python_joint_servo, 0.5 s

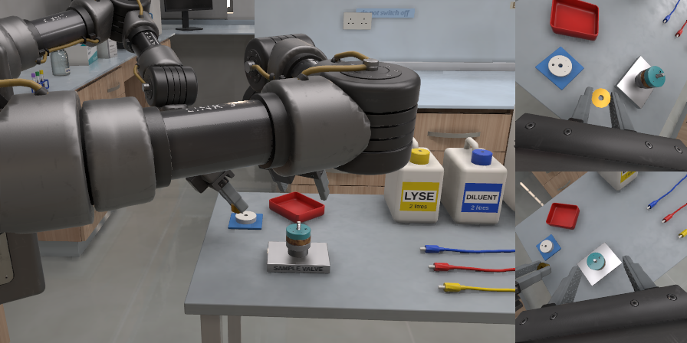R joints 91 13 -86 101 -74 -27 -38, 592 2 174, 49 29 -82, 52 -86 0, 70. L joints 105 27 -126 123 -48 -38 -3, 543 163 92, 56 -16 -81, -6 -99 15, 28. Torso joints 753. Camera 89 -722 537, 46 81 -35, 87 -49 0
right.servo_j([1.591, 0.233, -1.493, 1.761, -1.287, -0.468, -0.668])
right.gripper.move(0.070)
left.servo_j([1.831, 0.464, -2.199, 2.152, -0.835, -0.671, -0.057])
left.gripper.move(0.028)
torso.move(0.753)

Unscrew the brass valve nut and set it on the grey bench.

right.servo_j([1.586, 0.098, -1.661, 1.543, -1.142, -0.419, -0.700])
left.servo_j([1.681, 0.445, -2.191, 2.098, -0.870, -0.804, -0.247])
left.gripper.move(0.000)
torso.move(0.755)
